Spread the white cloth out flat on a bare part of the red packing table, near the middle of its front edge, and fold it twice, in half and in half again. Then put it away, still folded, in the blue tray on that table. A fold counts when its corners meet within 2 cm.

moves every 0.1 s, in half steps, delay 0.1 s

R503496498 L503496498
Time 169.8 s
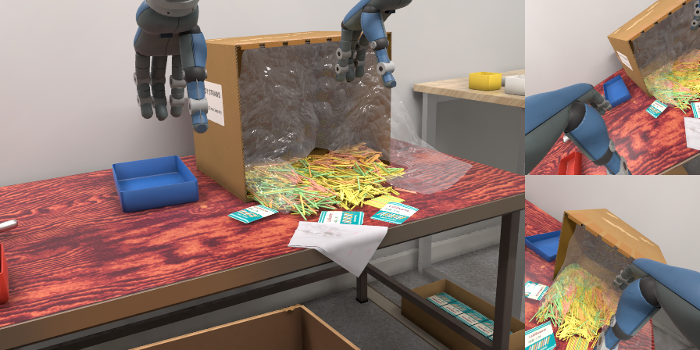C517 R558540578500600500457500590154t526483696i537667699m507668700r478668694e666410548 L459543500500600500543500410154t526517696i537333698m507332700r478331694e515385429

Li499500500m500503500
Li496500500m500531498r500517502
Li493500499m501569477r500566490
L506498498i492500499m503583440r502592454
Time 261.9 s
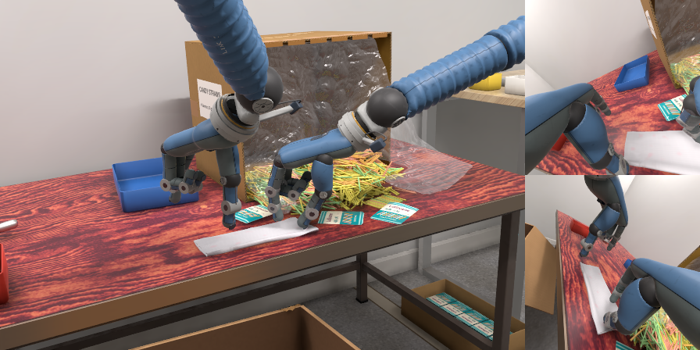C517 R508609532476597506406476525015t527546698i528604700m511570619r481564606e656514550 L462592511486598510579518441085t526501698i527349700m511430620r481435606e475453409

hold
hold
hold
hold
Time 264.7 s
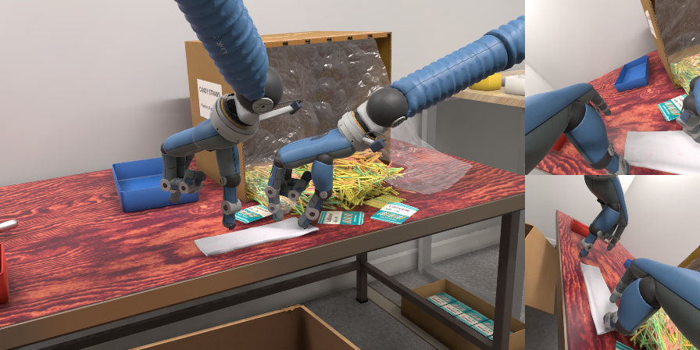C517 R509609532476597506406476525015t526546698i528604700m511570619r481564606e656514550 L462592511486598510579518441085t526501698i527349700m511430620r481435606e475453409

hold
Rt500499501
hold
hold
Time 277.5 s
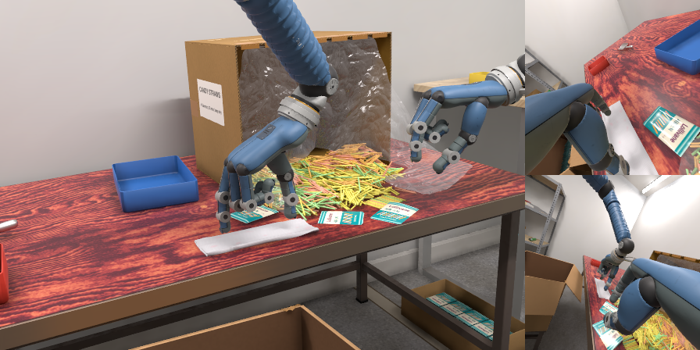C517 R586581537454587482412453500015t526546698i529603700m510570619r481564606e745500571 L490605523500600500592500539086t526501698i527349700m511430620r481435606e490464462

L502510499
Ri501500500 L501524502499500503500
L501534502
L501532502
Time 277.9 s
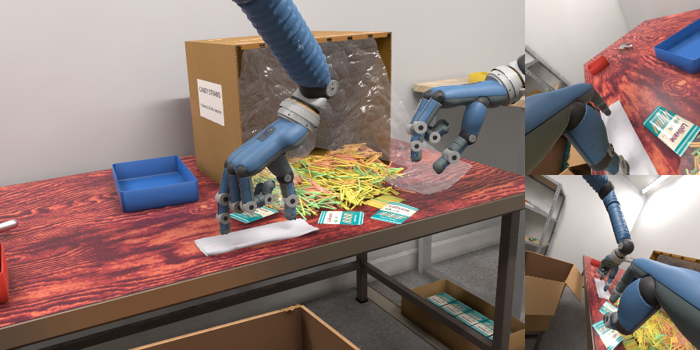C517 R586581537454587482412453500015t526546698i529603700m510570619r481564606e745500571 L490607523500600499592500539086t526501698i527349700m511430620r481435606e491466464

L502520499
hold
hold
hold
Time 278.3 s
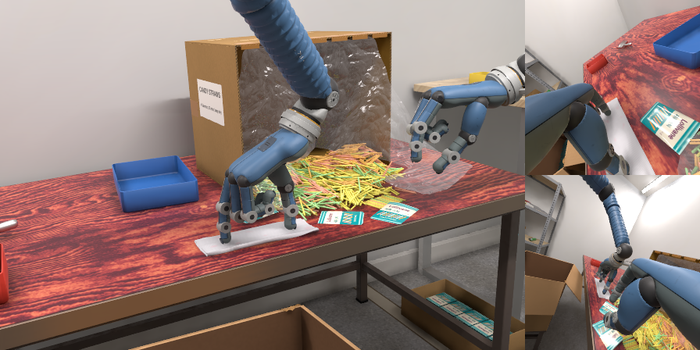C517 R586581537454587482412453500015t526546698i530603700m510570619r481564606e745500571 L490611523499600500592501539086t526502698i527349700m511430620r481435606e491468465

Lt500499501
Rm499500500
hold
hold
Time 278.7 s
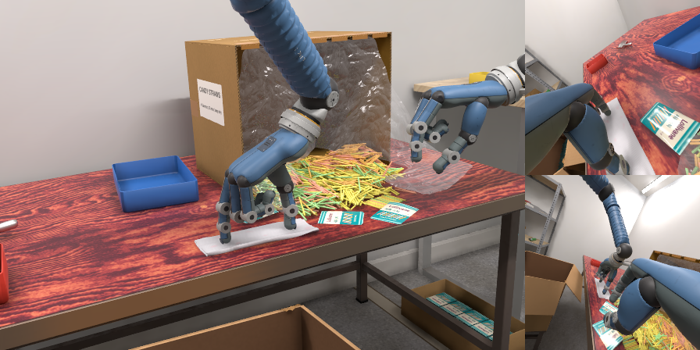C517 R586581537454587482412453500015t526546698i530603700m509570620r481564606e745500571 L490611523499600500592501539086t526501698i527349700m511430620r481435606e491467465

Rm499500500 L501498497498508501500t500494501i500505501m500500498r500500498
L500498496498516501500t500488501i500511501m500501495r500500495
Ri500501500 L495498492498526501500t500484501i500515501m500501495
Ri501501500 L492500488501534502500t500486501m500500495r500500495
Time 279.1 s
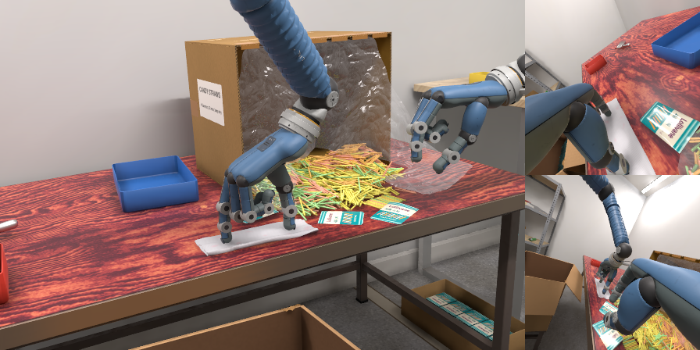C517 R586581537454587482412453500015t526546698i530603700m508571620r481564606e745500571 L490611523500600500595500532071t527493699i527360701m511431615r481435602e490466464

L489500486501540502500t500492500i501505500m500500495r500500495
Ri501501500 L490502485499544503500t499498499i500500499m500500495r500499495e483492470
Ri501501500m499500500 L487502484499548503500t499501499i500497499m500500495r500499496e482492464
Ri502500500 L489500483499548503500t499500499i500498499m500500495r500499496e481492463
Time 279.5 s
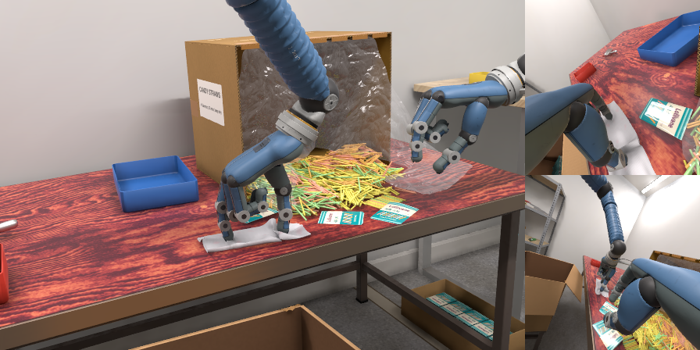C517 R586581537454587482412453500015t526546698i532603700m508571620r481564606e745500571 L487611521499600500600501509065t527488699i527364700m511430609r481434596e487464458

L489500483499548503500t499498499i500500499m500499496r500498497
L491500482499548503500t498498500m500499500r500499500
L490500485501550502500t499497500i500501500m500500503r500500503
L489500483500548500500i500502500m500500505r500501505
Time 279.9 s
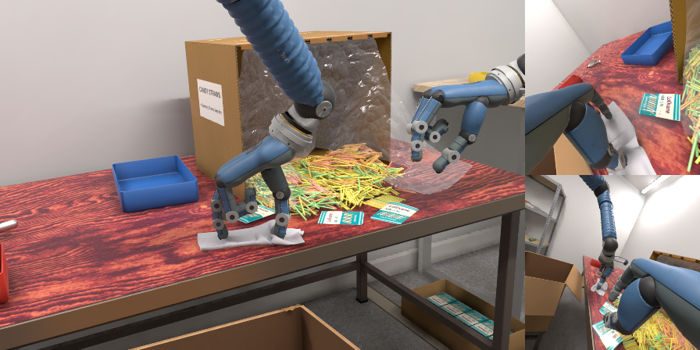C517 R586581537454587482412453500015t526546698i534603700m507571620r481564606e744500571 L486611519499600500599501485065t528487698i527364700m511430606r481433594e484461450

L489500483501548502500i500501500m500500506r500501505
L489500483501548502500m500500505r500501505e482496447
L489500483501548502500m500500504r500501504
L489500483501548502500m500500503
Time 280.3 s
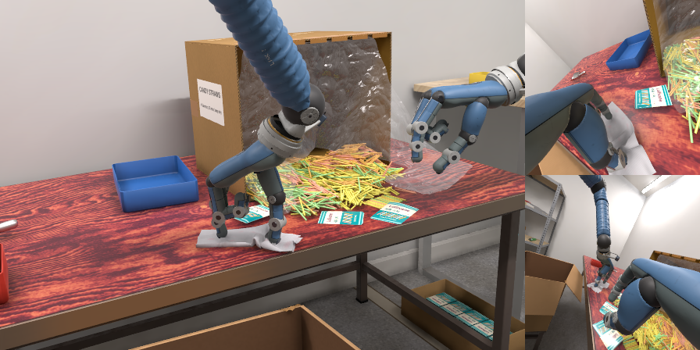C517 R586581537454587482412453500015t526546698i534603700m507571620r481564606e745500571 L484611517500600500591500459062t528486698i527365700m511430613r481435601e480458441

L486500483499548503500m500500503r500500502
L487500484501550502500r500500502
L489500483501550502500
L489500483501548502500m500500501
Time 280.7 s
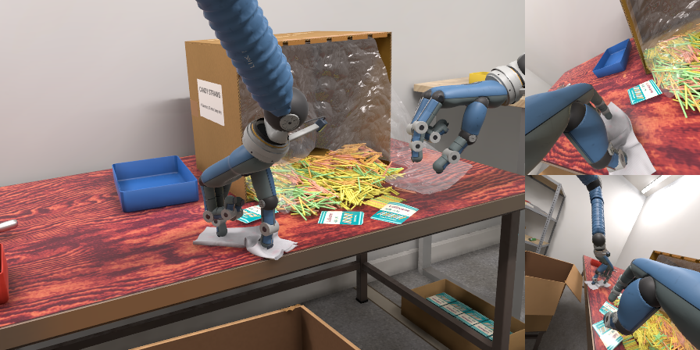C517 R586581537454587482412453500015t526546698i534603700m507571620r481564606e745500571 L481611515500600500576500435062t528485698i527365700m511430617r481435604e478456431

L489500483501548502500r500500501e489504445
L489500483501548502500e490506447
L489500483501544502500e491508453
L490500485503540501500i500501500e493508459
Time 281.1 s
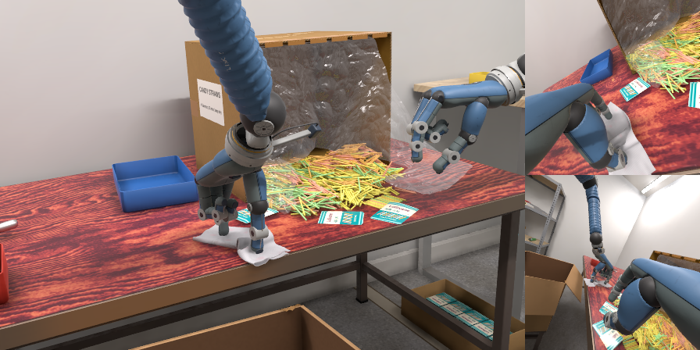C517 R586581537454587482412453500015t526546698i534603700m507571620r481564606e745500571 L479611513500600500556500417062t528485698i527365699m511430617r481435605e476455423

L492500488503534501500
L493500490501526502500m500500501
L497500492501516502500
hold
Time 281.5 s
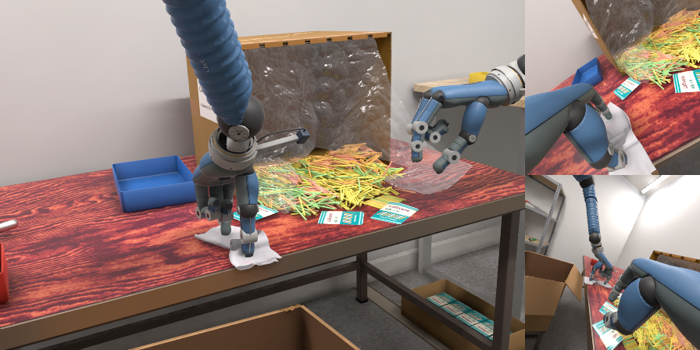C517 R586581537454587482412453500015t526546698i534603700m507571620r481564606e745500571 L478611512500600500540500408061t528485698i526365699m511430618r481435605e476455419

Ri499500500
hold
hold
hold
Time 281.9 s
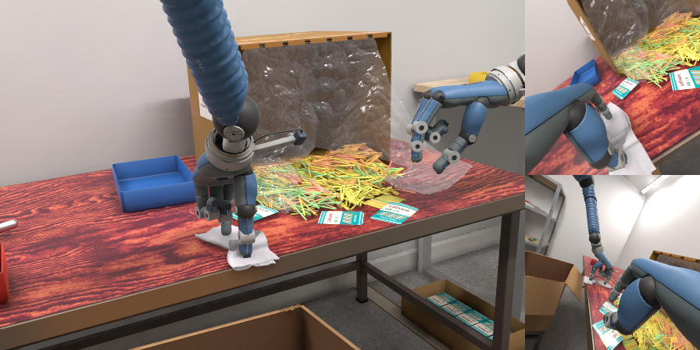C517 R586581537454587482412453500015t526546698i533603700m507571620r481564606e745500571 L478611512500600500538500408061t528485698i526365699m511430618r481435605e476455418

hold
hold
hold
Ri501500500m499499500
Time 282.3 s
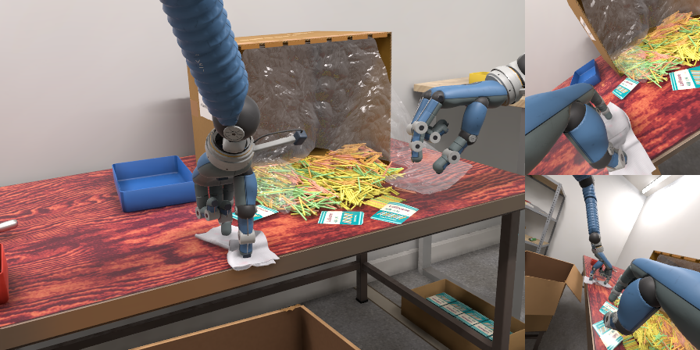C517 R586581537454587482412453500015t526546698i533603700m507571620r481564606e745500571 L478611512500600500538500408061t528485698i526365699m511430618r481435605e476455418

hold
hold
hold
hold
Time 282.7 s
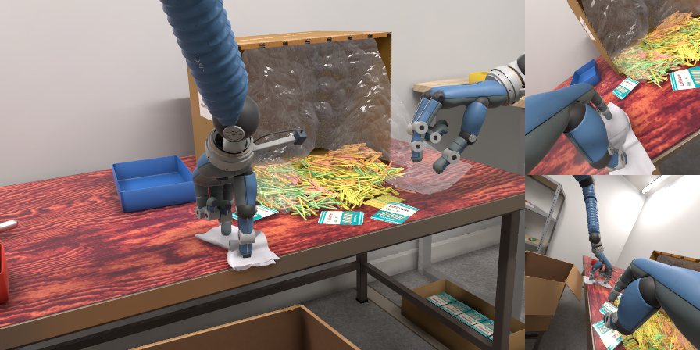C517 R586581537454587482412453500015t526546698i534603700m507570620r481564606e745500571 L478611512500600500538500408061t528485698i526365699m511430618r481435605e476455418

hold
hold
hold
Rm499500500
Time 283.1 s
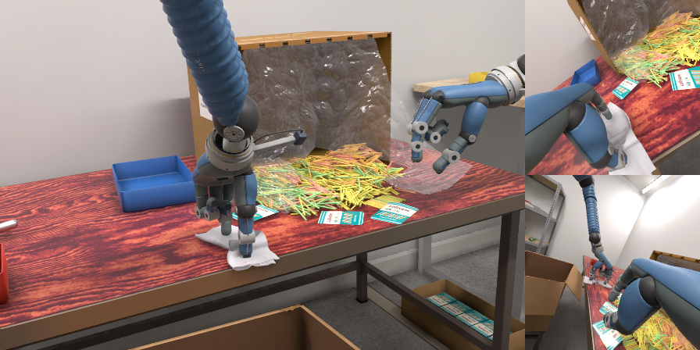C517 R586581537454587482412453500015t526546698i534603700m507570620r481564606e745500571 L478611512500600500538500408061t528485698i526365699m511430618r481435605e476455418

hold
hold
Ri500501500
Ri501501500m499500500
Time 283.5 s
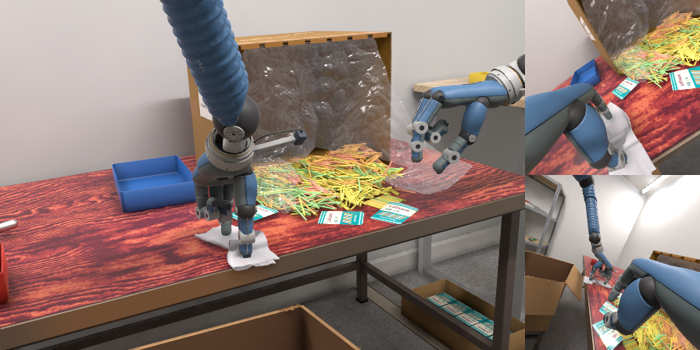C517 R586581537454587482412453500015t526546698i534603700m506570620r481564606e745500571 L478611512500600500538500408061t528485698i526365699m511430618r481435605e476455418

hold
hold
hold
Rm499500500
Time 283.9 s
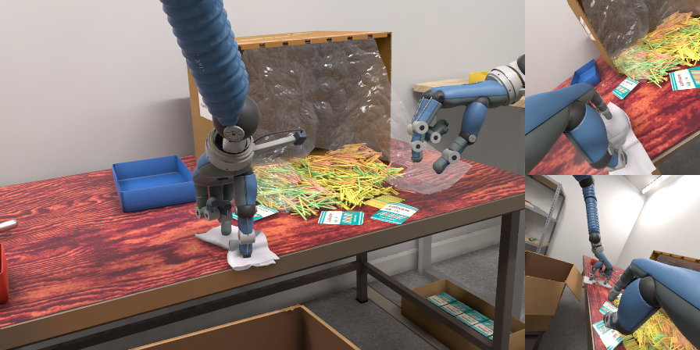C517 R586581537454587482412453500015t526546698i535604700m505570620r481564606e745500571 L478611512500600500538500408061t528485698i526365699m511430618r481435605e476455418

hold
Ri501500500
Rm499500500
hold
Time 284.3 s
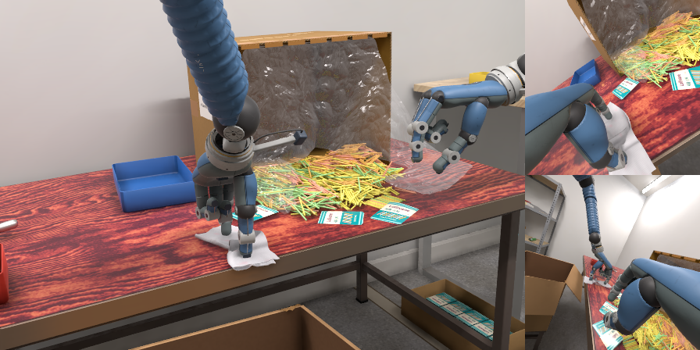C517 R586581537454587482412453500015t526546698i536604700m505570620r481564606e745500571 L478611512500600500538500408061t528485698i526365699m511430618r481435605e476455418

Rm499500500
Rm499500500
Ri501500500
Rm499500500
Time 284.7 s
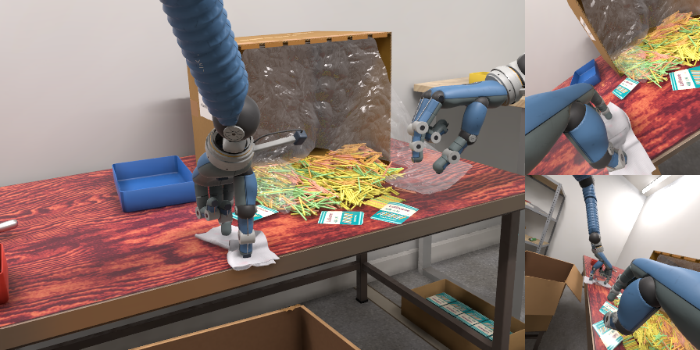C517 R586581537454587482412453500015t526546698i537603700m504570620r481564606e745500571 L478611512500600500538500408061t528485698i526365699m511430618r481435605e476455418

hold
hold
hold
hold
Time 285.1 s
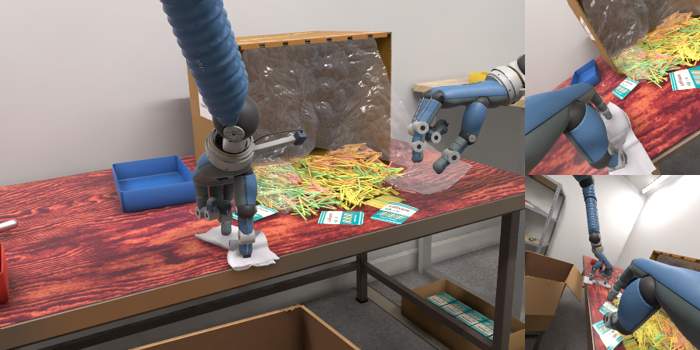C517 R586581537454587482412453500015t526546698i538603700m503570620r481565606e745500571 L478611512500600500538500408061t528485698i526365699m511430618r481435605e476455418

hold
hold
hold
hold
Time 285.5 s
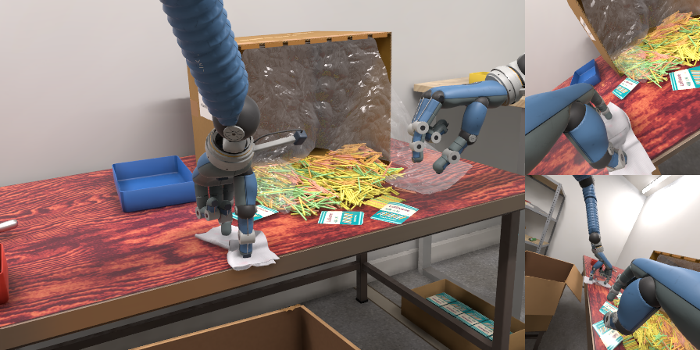C517 R586581537454587482412453500015t526546698i538603700m503570620r481565606e745500571 L478611512500600500538500408061t528485698i526365699m511430618r481435605e476455418

hold
hold
hold
hold
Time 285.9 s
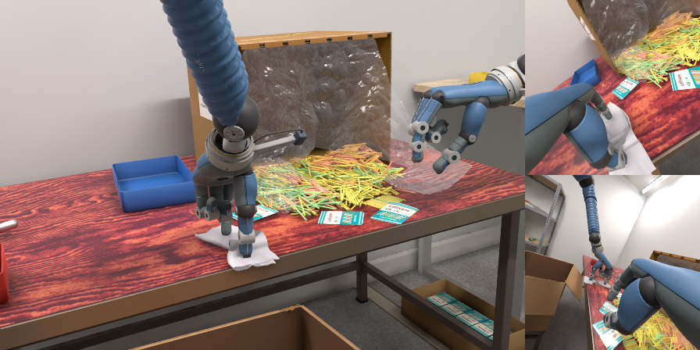C517 R586581537454587482412453500015t526546698i538603700m503570620r481565606e745500571 L478611512500600500538500408061t528485698i526365699m511430618r481435605e476455418

hold
L501500494
hold
hold
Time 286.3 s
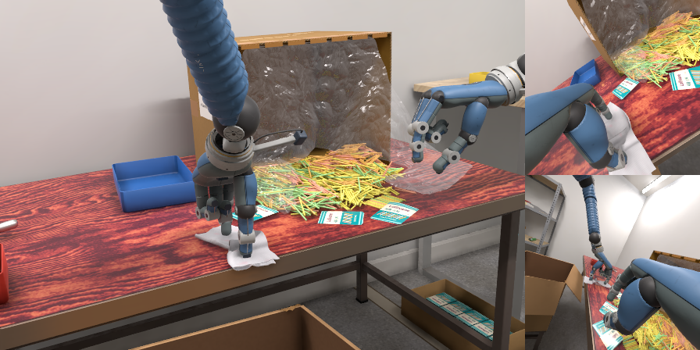C517 R586581537454587482412453500015t526546698i538603700m503570620r481565606e745500571 L478611512500600500538500408061t528484698i526365699m511430618r481435605e476455418

Lt498500500
L502500496
hold
hold
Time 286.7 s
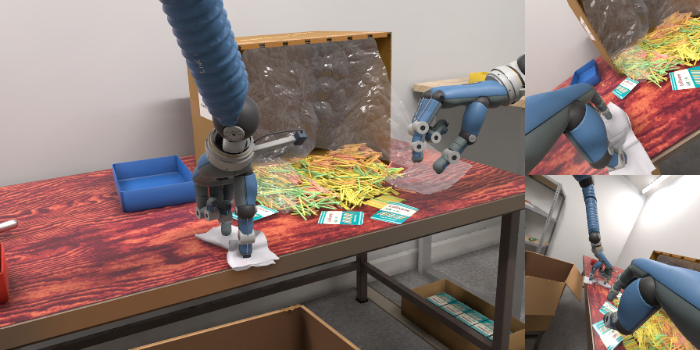C517 R586581537454587482412453500015t526546698i538603700m503570620r481565606e745500571 L478611512500600500538500408061t528484698i526365699m511430618r481435605e476455418

L501500494t499500500
hold
hold
Li500501500
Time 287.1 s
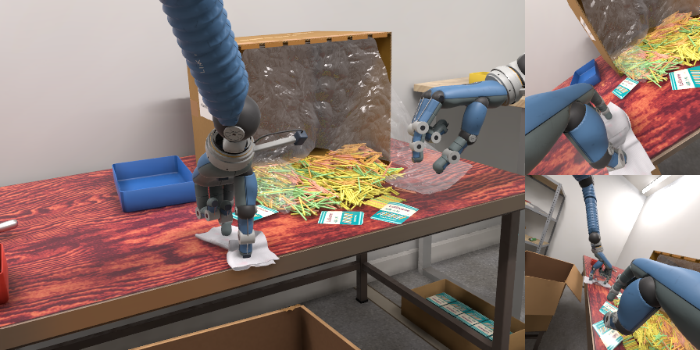C517 R586581537454587482412453500015t526546698i538603700m503570620r481565606e745500571 L478611511500600500538500408060t528483698i527365699m511430618r481435605e476455417

L502500496t499500500
hold
hold
Li500501500
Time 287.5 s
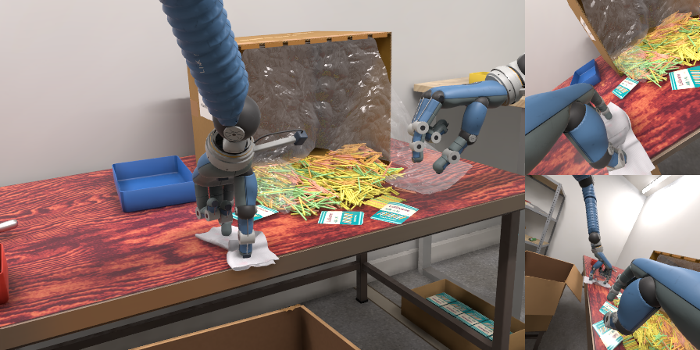C517 R586581537454587482412453500015t526546698i538603700m503570620r481565606e745500571 L478611511500600500538500408060t528483698i526365699m511430618r481435605e476455417

hold
hold
Lt499500500
hold
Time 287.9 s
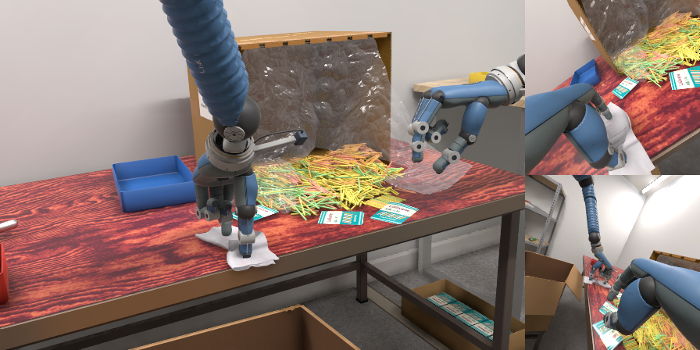C517 R586581537454587482412453500015t526546698i538603700m503570620r481565606e745500571 L478611511500600500538500408059t528483698i526366699m511430618r481435605e476455417

Li500501500
hold
hold
hold
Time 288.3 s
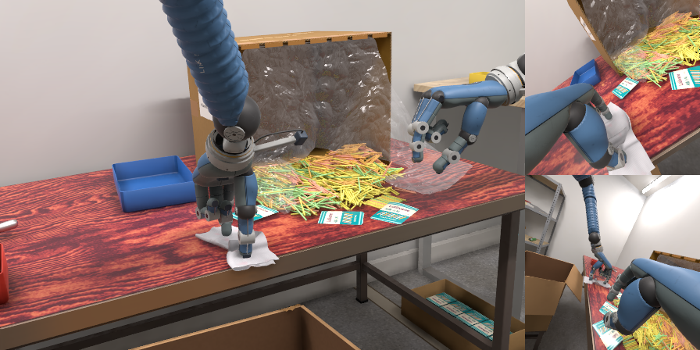C517 R586581537454587482412453500015t526546698i538603700m503570620r481565606e745500571 L478611511500600500538500408059t528483698i526366699m511430618r481435605e476455417

hold
Lt499501500
L502498496t499508501i500494501r500500501
Lt499517500i500485501m500500501
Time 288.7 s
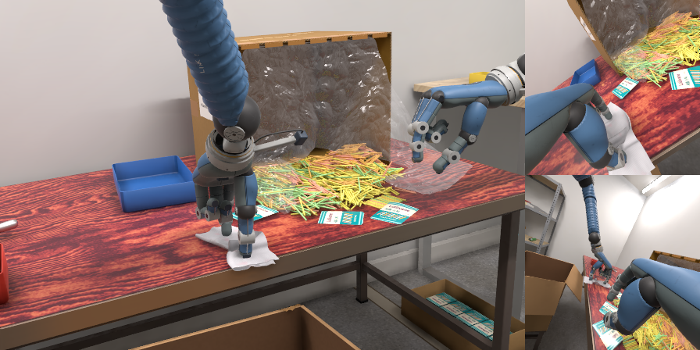C517 R586581537454587482412453500015t526546698i538603700m503570620r481565606e745500571 L478611511500600500538500408060t528483698i526365699m511430618r481435605e476455417

Lt499520500i500482500m500500502r500500502
Lt500516499i500487499
Lt500511499i500492499
hold
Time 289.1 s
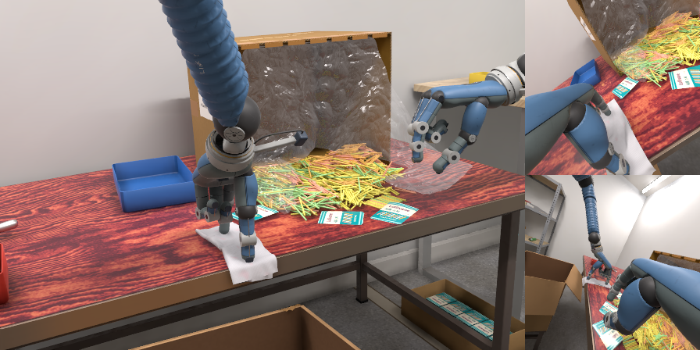C517 R586581537454587482412453500015t526546698i538603700m503570620r481565606e745500571 L478611511500600500538500407090t526504698i526346700m511430620r481435607e475455417

L502496499t500504499i500499500
Lt500495501i500506501m500500498r500500499
L502494499t500487502i500513502m500500495r500500495
Lt500481502i501518502m500501495
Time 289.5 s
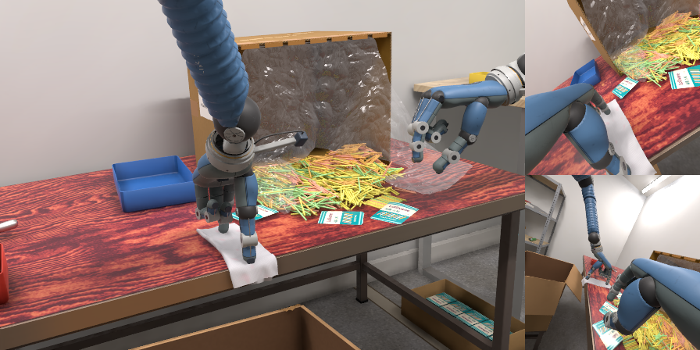C517 R586581537454587482412453500015t526546698i538603700m503570620r481565606e745500571 L478611511500600500538501407088t526504699i526350701m511430617r481435605e475455417

Lt500486502i501512502m500500495r500500495
Lt500494500i500504500m500500495r500500495
Lt500500499i500497499m500500495r500499495
Lt500504499i500495499m500500495r500499496
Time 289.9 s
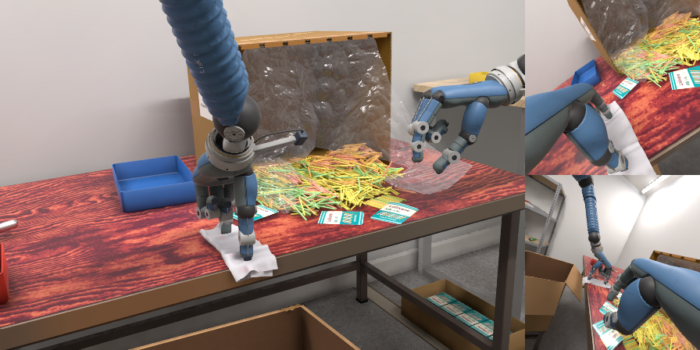C517 R586581537454587482412453500015t526546698i538603700m503570620r481565606e745500571 L478611511500600500538500407071t526492700i527361702m511430611r481435599e475455417

Lt500503499i500496499m500500495r500499496
Lm500499496r500499497
Lt500502499i500498499m500499500r500499500
Lm500500503r500500503
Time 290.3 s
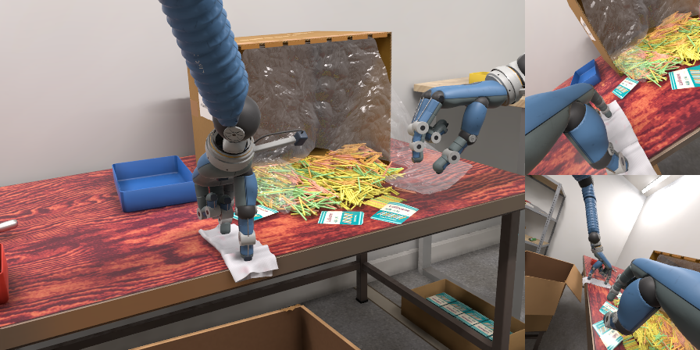C517 R586581537454587482412453500015t526546698i538603700m503570620r481565606e745500571 L478611511500600500538501407077t526495698i527356700m511429606r481433594e475455417

Lm500500505r500501505
Lt501500500i500501500m500501505r500501505
Lm500500505r500501504
Lm500500504r500501503
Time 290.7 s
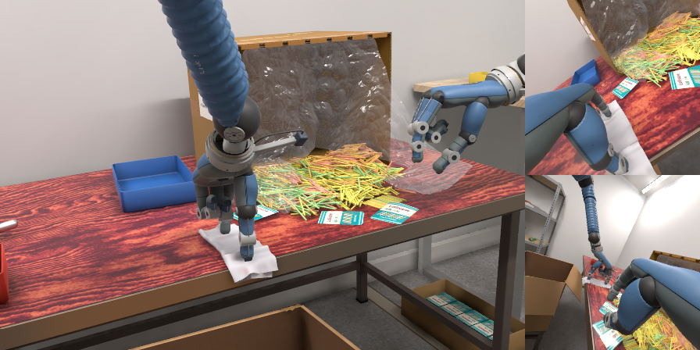C517 R586581537454587482412453500015t526546698i538603700m503570620r481565606e745500571 L478611511500600501538501407077t526496698i527356700m511430612r481434600e475455417

Lt500499500m500500503r500501503
Lm500500503
Lr500500502
hold
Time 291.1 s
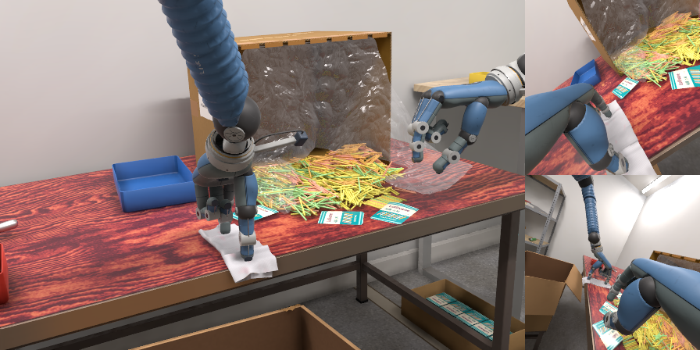C517 R586581537454587482412453500015t526546698i538603700m503570620r481565606e745500571 L478611511500600501538501407077t526496698i527356700m511430616r481435603e475455417

Lm500500501
hold
Lr500500501
hold
